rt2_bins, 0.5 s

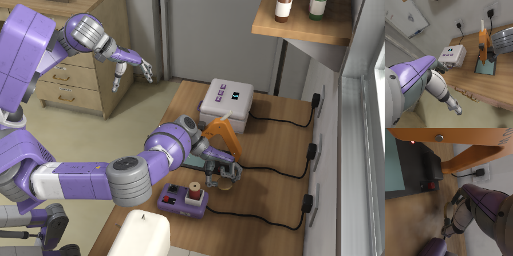R 636 -352 31, -13 -60 -79, 97 -23 1, 27, tips 16 19 106, 16 76 107, 6 45 64, -10 42 57. L 497 -7 243, 0 0 -100, -100 0 0, 96, tips 15 12 123, 21 -106 124, 4 -106 125, -13 -107 122. Camera 173 -974 947, 37 65 -66, 88 -48 1

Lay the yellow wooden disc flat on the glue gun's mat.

0 86 171 134 127 129 138 224 128 128 128 128 128 128 128 128 128 128 128 128 128 128 128 128 128 128 0 128 128 128 128 128 128 128 128 128 128 128 128
